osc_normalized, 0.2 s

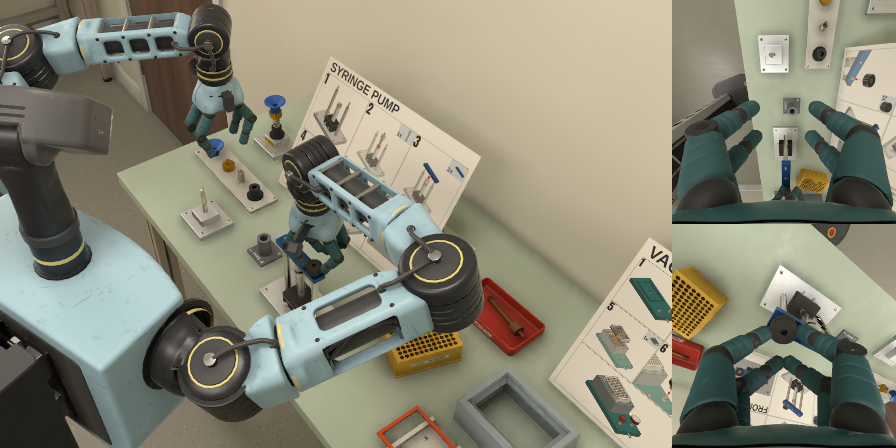R 423 -117 165, 9 2 -100, -21 98 1, 22, tips 18 -19 131, 19 19 131, -19 6 128, -19 -7 128. L 497 149 251, 0 3 -100, 94 -35 -1, 49, tips 19 33 131, 19 -33 131, -19 -33 131, -19 33 131. Base. Camera -255 -612 1069, 59 40 -70, 56 -83 0

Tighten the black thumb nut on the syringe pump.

[0.004, -0.008, 0.000, 0.001, 0.001, -0.131, 0.90, 0.000, 0.000, 0.000, 0.000, 0.000, 0.000, 0.000, 0.000, 0.000, 0.000, 0.000, 0.000, 0.003, 0.000, -0.001, 0.000, 0.000, 0.000, 0.11, 0.000, 0.000, 0.000, 0.000, 0.000, 0.000, 0.000, 0.000, 0.000, 0.000, 0.000, 0.000, 0.000, 0.000, 0.000]
